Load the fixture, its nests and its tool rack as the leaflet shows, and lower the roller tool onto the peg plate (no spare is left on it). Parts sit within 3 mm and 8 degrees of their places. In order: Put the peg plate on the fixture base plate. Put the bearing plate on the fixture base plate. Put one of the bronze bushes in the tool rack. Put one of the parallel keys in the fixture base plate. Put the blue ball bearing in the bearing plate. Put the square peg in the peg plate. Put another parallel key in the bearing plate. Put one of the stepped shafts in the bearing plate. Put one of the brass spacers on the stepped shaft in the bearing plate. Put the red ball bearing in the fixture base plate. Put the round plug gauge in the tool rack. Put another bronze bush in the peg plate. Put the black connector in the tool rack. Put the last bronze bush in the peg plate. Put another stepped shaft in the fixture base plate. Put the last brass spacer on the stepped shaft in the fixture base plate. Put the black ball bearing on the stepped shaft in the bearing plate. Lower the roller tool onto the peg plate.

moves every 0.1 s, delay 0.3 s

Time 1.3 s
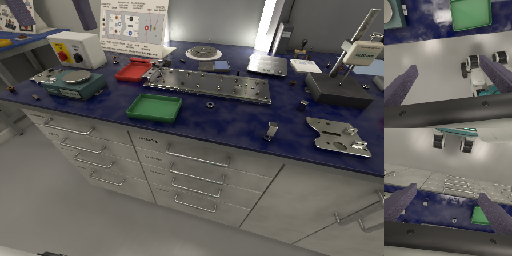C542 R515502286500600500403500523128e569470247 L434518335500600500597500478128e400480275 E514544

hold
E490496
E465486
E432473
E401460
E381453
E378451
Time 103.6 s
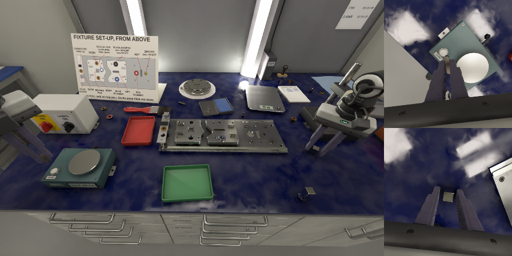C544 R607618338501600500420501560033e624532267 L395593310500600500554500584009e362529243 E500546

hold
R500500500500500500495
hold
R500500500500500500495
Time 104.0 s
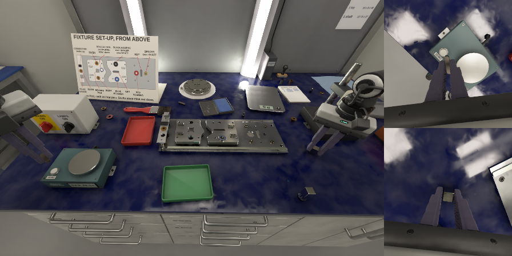C544 R607618338501600500420501560023e624532267 L395593310500600500554500584009e362529243 E500546

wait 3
R500496500
R500492500
R500487500
R500483501
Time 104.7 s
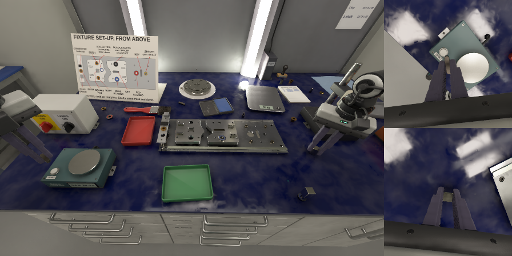C544 R607618338501600499420501560019e624532267 L395593310500600500554500584009e362529243 E500546

R499478501
R497475501
R491473501500502500500
R483474503500504500500
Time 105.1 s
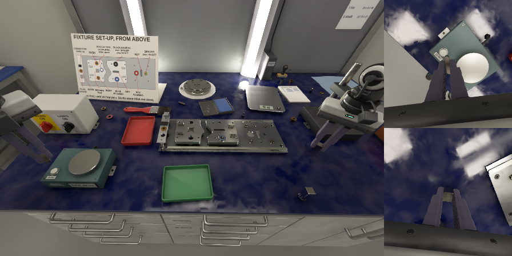C544 R607612338501600500420501560019e624531266 L395593310500600500554500584009e362529243 E500546

R471482506500507500500
R461493508499509500500e487491518
R457498508499510500500e485491519
R456498507500511500500e485493518
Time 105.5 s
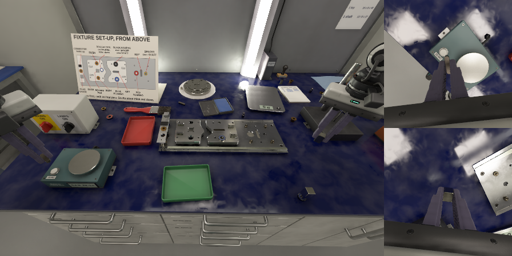C544 R603602339501600500422500563019e623527266 L395593310500600500554500584009e362529243 E500546

R458499508501511501500e484495518
R459500510500510501500
R458500510500510501500
R456500509500510500500
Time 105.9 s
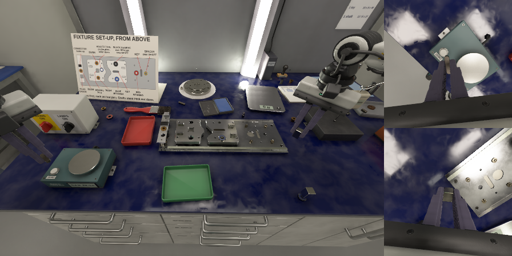C544 R582599342501600499434501575019e617524275 L395593310500600500554500584009e362529243 E500546

R456499507500510500500
R456499508501511500500
R456499508501511501500
R456499508500510501500
